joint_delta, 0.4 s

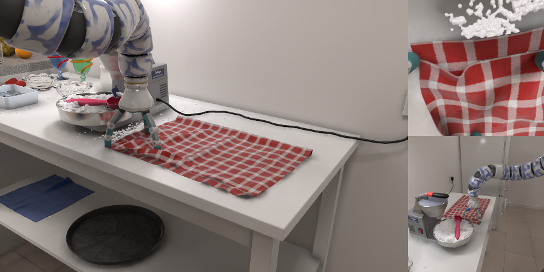R joints -16 0 28 26 57 -33 67, 565 -220 16, 0 1 -100, 79 -61 -1, 142, tips 0 -78 147, 70 40 146, -70 40 146. Torso joints 824. Camera -137 -893 406, 78 51 -36, 56 -83 3

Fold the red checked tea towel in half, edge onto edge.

R495499500501501500485476t500507501i491495503m509495503
